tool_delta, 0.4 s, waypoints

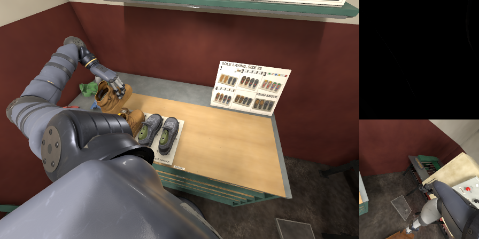R 562 277 -106, 0 100 0, 94 0 34, 96, tips 15 -12 123, 21 106 124, 4 106 125, -13 107 122, -28 104 102. L -326 443 479, -4 98 -20, -98 1 20, 63, tips 16 -13 124, 21 -91 128, 4 -91 126, -13 -88 122, -28 -91 109. Base. Head 45 53. Camera 728, 0 80 60, 100 0 0

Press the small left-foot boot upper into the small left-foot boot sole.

R499500500t500500500 L520573541498500508485t501469492i500509501m500518497r500504500l500500500
